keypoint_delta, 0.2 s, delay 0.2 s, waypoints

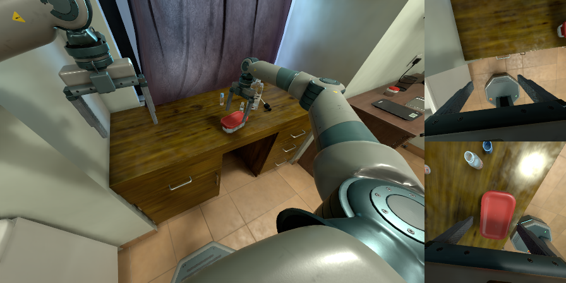R 137 495 692, -17 98 -13, 61 1 -79, 128. L -240 269 320, 0 100 0, 90 0 44, 128. Camera 1352, 0 73 69, 100 0 0

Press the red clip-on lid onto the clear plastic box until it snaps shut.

R504423491502502499502499499 L500500500500499500500500500
